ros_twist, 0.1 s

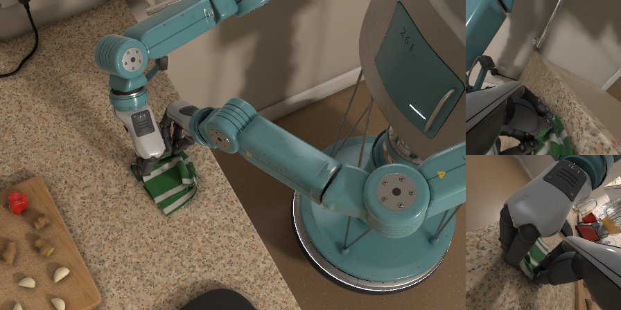R 630 -109 923, 21 1 -98, -1 100 0, 0, tips 15 39 126, 22 51 126, 3 49 126. L 561 -118 923, 34 3 -94, -9 100 0, 0, tips 15 -40 125, 22 -51 126, 5 -49 126. Camera 788 434 2094, -24 -37 -90, -88 47 4

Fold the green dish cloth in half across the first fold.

right_twist: {linear: {x: 0.001, y: -0.025, z: 0.001}, angular: {x: 0.00, y: 0.00, z: 0.00}}
right_gripper: {position: 0.000}
right_thumb: {thumb_x: 0.000, thumb_y: 0.000, thumb_z: 0.000}
right_index: {index_x: 0.000, index_y: 0.000, index_z: 0.000}
right_middle: {middle_x: 0.000, middle_y: 0.000, middle_z: 0.000}
left_twist: {linear: {x: -0.003, y: -0.020, z: 0.004}, angular: {x: 0.00, y: 0.00, z: 0.00}}
left_gripper: {position: 0.000}
left_thumb: {thumb_x: 0.000, thumb_y: 0.000, thumb_z: 0.000}
left_index: {index_x: 0.000, index_y: 0.000, index_z: 0.000}
left_middle: {middle_x: 0.000, middle_y: 0.000, middle_z: 0.000}
